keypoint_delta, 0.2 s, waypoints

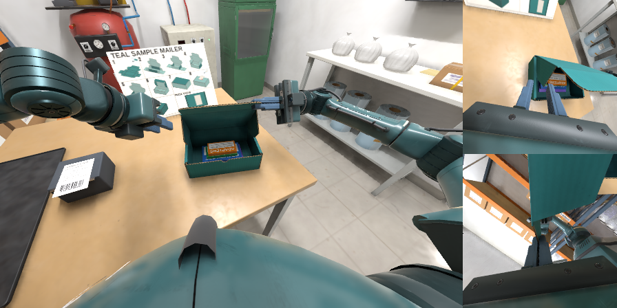R 67 201 374, -94 -14 -32, 11 75 -65, 2. L -175 233 318, 24 75 62, 96 -27 -4, 27. Base. Camera 433, 0 72 69, 100 0 0

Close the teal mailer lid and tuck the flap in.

R504516486503520479500521499 L520453531542537432434517496 B500500500
